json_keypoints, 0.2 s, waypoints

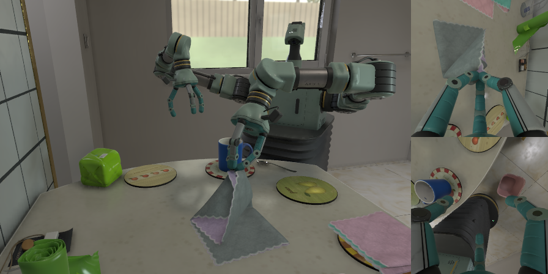R 409 -261 170, 10 23 -97, -63 -74 -24, 105, tips 0 -61 147, 53 30 146, -52 30 147. L 688 66 132, 61 -6 -79, 78 -8 62, 0, tips 0 6 148, 8 -4 149, -8 -3 148. Camera 1248 339 393, -81 -51 -30, -53 85 -1
{"right": {"points": [397.5, -287.8, 286.2, 448.8, -214.5, 184.7, 369.5, -306.9, 155.2], "thumb": [0.0, -60.9, 146.7], "index": [52.7, 30.1, 146.4], "middle": [-52.2, 30.3, 146.8]}, "left": {"points": [614.0, 73.5, 226.9, 695.3, 65.2, 138.5, 679.7, 66.8, 126.2], "thumb": [0.0, 6.4, 148.1], "index": [7.7, -4.3, 148.5], "middle": [-8.2, -2.9, 148.0]}}

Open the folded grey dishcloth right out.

{"right": {"points": [397.8, -287.5, 286.1, 449.0, -214.3, 184.5, 369.7, -306.7, 155.1], "thumb": [0.0, -60.8, 146.7], "index": [52.8, 30.0, 146.1], "middle": [-53.1, 31.0, 146.7]}, "left": {"points": [585.1, 40.0, 213.6, 664.2, 19.9, 125.1, 648.9, 23.9, 112.8], "thumb": [0.0, -6.3, 141.5], "index": [-9.2, 4.9, 138.7], "middle": [6.6, 3.7, 139.5]}}
